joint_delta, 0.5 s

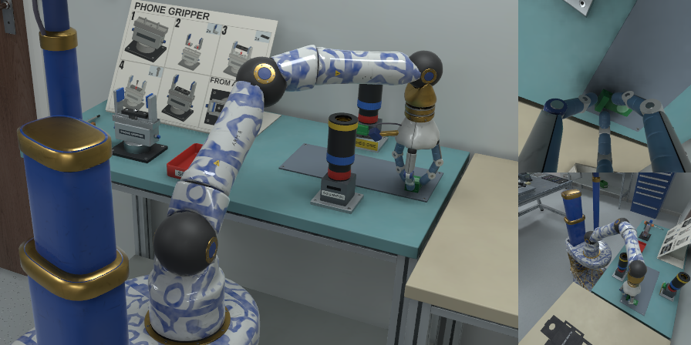R joints 160 -46 114 71 44 84 -59, 591 -130 880, 7 1 -100, 94 33 7, 26, tips 0 -21 146, 18 10 146, -18 11 147. Torso joints 337. Base. Camera -692 -869 1619, 65 61 -45, 69 -73 2

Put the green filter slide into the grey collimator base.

R498498500506501494498492t500504500i496498500m504498500 B500500500
